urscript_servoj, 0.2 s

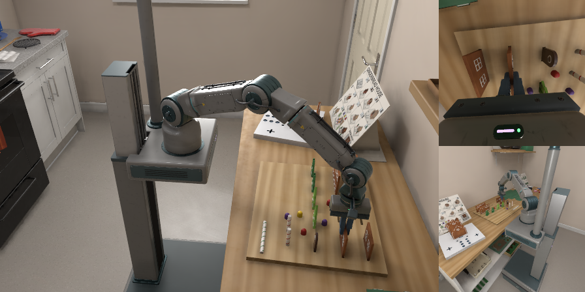R joints 32 60 4 63 -4 57 65, 632 -337 79, 0 0 -100, -100 6 0, 6. Torso joints 606. Base. Camera 359 -1272 984, -10 83 -55, 99 11 -1
servoj([0.5644, 1.0532, 0.0655, 1.0932, -0.0688, 0.9960, 1.1331])
rq_move(241)
set_torso([0.606])
set_base([0.000, 0.000, 0.0000])

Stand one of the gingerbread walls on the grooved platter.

servoj([0.5632, 1.0253, 0.0639, 1.0980, -0.0660, 1.0213, 1.1332])
rq_move(246)
set_base([0.000, 0.000, 0.0001])
